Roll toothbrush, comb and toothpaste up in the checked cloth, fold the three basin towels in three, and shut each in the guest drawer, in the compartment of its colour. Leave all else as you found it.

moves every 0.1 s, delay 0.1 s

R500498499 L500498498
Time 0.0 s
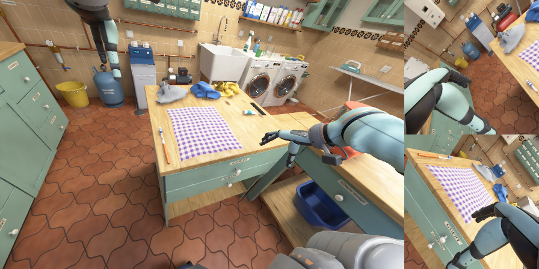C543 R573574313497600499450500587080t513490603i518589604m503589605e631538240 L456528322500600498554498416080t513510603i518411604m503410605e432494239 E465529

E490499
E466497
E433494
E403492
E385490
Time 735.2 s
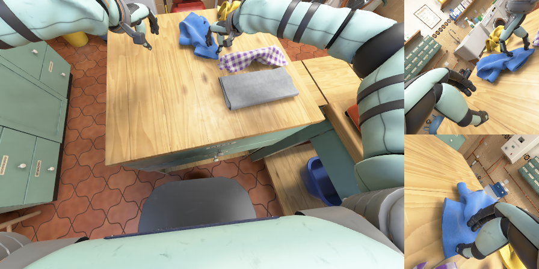C570 R518593371489599509441487579035t513516604i518564606m503564606e587541301 L463570353507597524470524408040t512487604i517435605m503435605e392531280 E494554

Rm500499499
Ri501498500
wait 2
Rt500503500i500497500
Rt501510498i500492498m500497499
Rt501517496i499488497m500494498
Rt501518495i500486497m500493498
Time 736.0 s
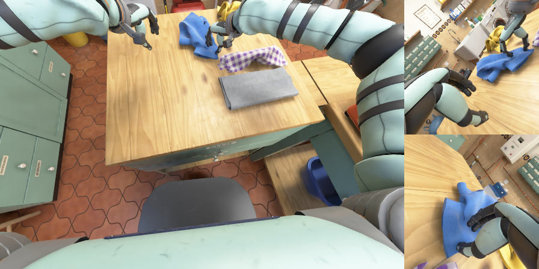C570 R518594371489599509441486579029t513521604i518562605m503562605e587542301 L463570354507597523470524408040t512487604i517435605m503435605e392531280 E494554

R501505497i500487498m500494499
R502505497t501508498i500489498m500495500
Rt501506499i500489498m500496500
Rm500496500
Rt501507498i500488497m500495499
Rm500495499
Rt501508497i499488497m500495499
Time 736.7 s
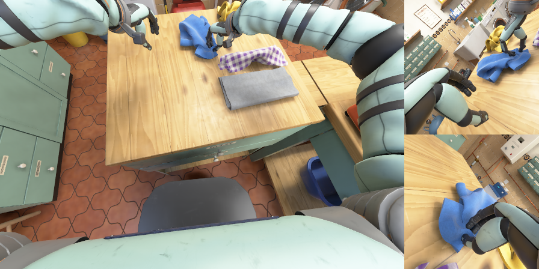C570 R518594371489599509441486579009t514533601i518555604m503555604e587542301 L463570354507597523470524408040t512487604i517435605m503435605e392531280 E494554

R502506497m500495499
Ri499488497
R502506497t501508497m500495499
R502506497i500488497
R503506497t501509497m501495499
hold
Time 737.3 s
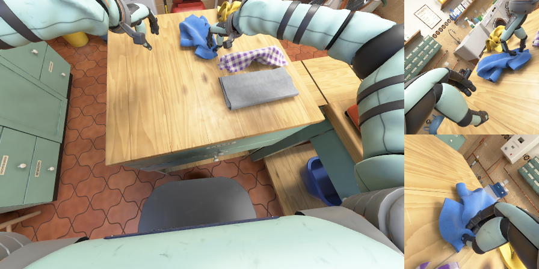C570 R518594371489599509441486579008t514534602i517554605m503554605e588541301 L463570354507597524470524408040t512487604i517435605m503435605e392531280 E494554

Ri500488497
Rt501509497i500487497m500495499
Ri500487496
Ri500486496
Rt501510496m500495498
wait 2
R501505498t501512495i499484495m500496499 L499498498
R501504498t501514494i498483494m500495499 L497497496
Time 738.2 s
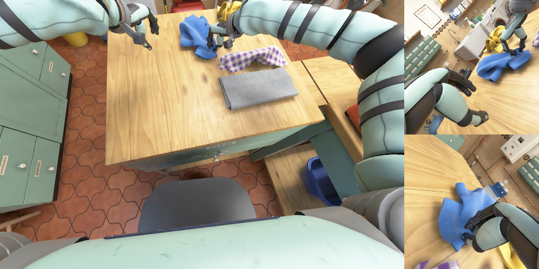C570 R518594371489599509441486580003t514535602i518554605m504549604e588541301 L463570354507597524470524408040t512487604i517435605m503435605e392531280 E494554

R501503498t501515493i498482493m500495498 L497497496
R501502498m500495498 L497497496
R502501499t502516493i500482493 L497497496
R502500500 L497497496
R502500499 L496496496
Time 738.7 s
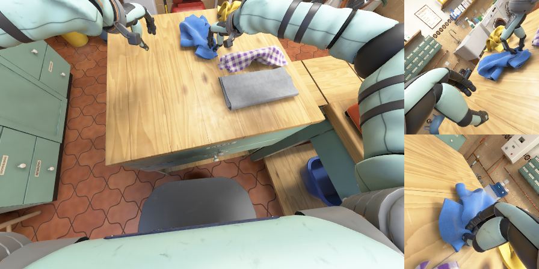C570 R518593370489599509441487579002t513536602i517552605m503548604e588541301 L461569352507597524470525408040t512487604i517435605m503435605e390530278 E494554

R501499499m500496498 L496496496
R500498499 L496496496
R499496498i498484494 L496496496
R497493496500501500500m501495498 L493497494
R496491495 L490497491
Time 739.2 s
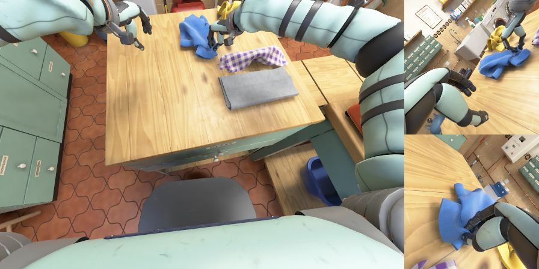C570 R518592370490599508441487580001t514536602i518550605m503548604e588540301 L458567350507597524470525408040t512487604i517435605m503435605e388529275 E494554

R496489494500502500500t502517492 L489497490
R496489493500503500500i500484493 L489497490
R496489493 L489497491
R496489494500502500500 L488497492
R496489494500503500500 L488496492
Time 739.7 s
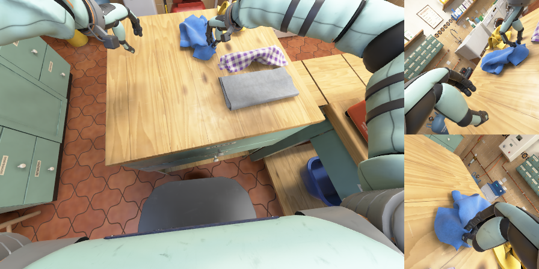C570 R516587368490599509444487582001t514535602i518550605m504547604e588537301 L452566345507597524470525408040t512487604i517435605m503435605e383528269 E494554

R496490495 L489496492
R498493497500501500500 L494497494
R499497498
hold
hold
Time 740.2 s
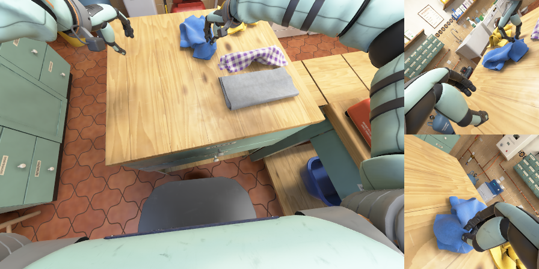C570 R514583366490599509446487583001t514535602i518550605m504547604e588534301 L448565343507597524470525408040t512487604i517435605m503435605e380527265 E494554

R494490493501502501500 L500498499
R488481488502504501500
R486479486502504501500
R486480486501504501500
R487480488501504501500
